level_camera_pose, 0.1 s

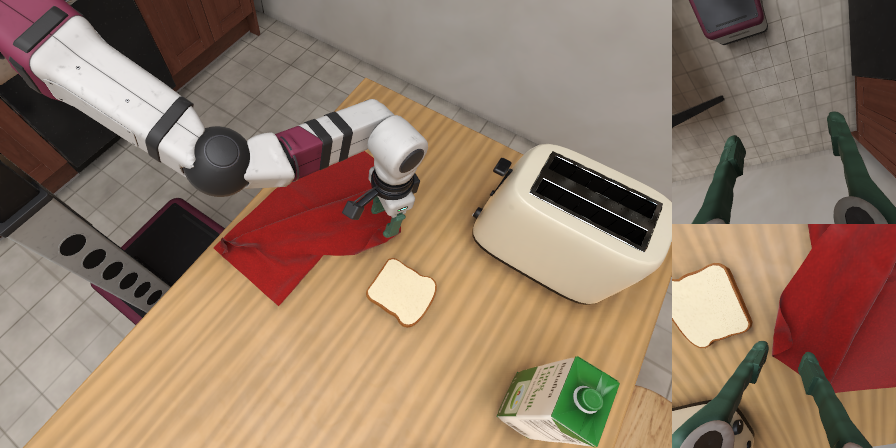R 87 654 341, 1 100 -2, -37 3 93, 40. L -439 543 1056, 0 100 0, -82 0 58, 100. Camera 730, -1 89 45, 100 1 0
R522664335501600498463503593040 L390636514500600500418500558100

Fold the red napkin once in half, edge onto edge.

R523664335502600501467500594040
